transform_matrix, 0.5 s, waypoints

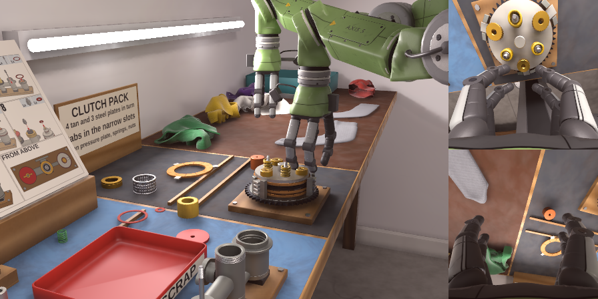R 455 -338 141, 1 0 -100, -12 99 0, 126, tips 18 -74 147, 18 74 147, -18 74 147, -18 -74 147. L 314 -42 101, 0 0 -100, -36 -93 0, 41, tips 18 27 147, 18 -30 147, -18 -25 147, -18 25 147. Base. Camera 247 833 391, 25 -92 -29, -96 -26 -1
right matrix: -0.992 -0.122 0.005 0.455 -0.122 0.993 0.001 -0.338 -0.005 0.001 -1.000 0.141; gripper: 0.126; thumb: 0.018 -0.074 0.147; index: 0.018 0.074 0.147; middle: -0.018 0.074 0.147; ring: -0.018 -0.074 0.147
left matrix: 0.935 -0.356 0.000 0.314 -0.356 -0.935 0.003 -0.042 -0.001 -0.003 -1.000 0.101; gripper: 0.041; thumb: 0.018 0.027 0.147; index: 0.018 -0.030 0.147; middle: -0.018 -0.025 0.147; ring: -0.018 0.025 0.147
base: 0.000 0.000 0.000

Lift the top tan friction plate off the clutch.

right matrix: -0.993 -0.122 0.005 0.455 -0.122 0.993 0.001 -0.338 -0.005 0.000 -1.000 0.141
left matrix: 0.598 -0.801 0.001 0.340 -0.801 -0.598 0.000 -0.050 0.001 -0.001 -1.000 0.131; gripper: 0.126; thumb: 0.018 0.074 0.146; index: 0.018 -0.074 0.147; middle: -0.018 -0.074 0.146; ring: -0.018 0.074 0.146
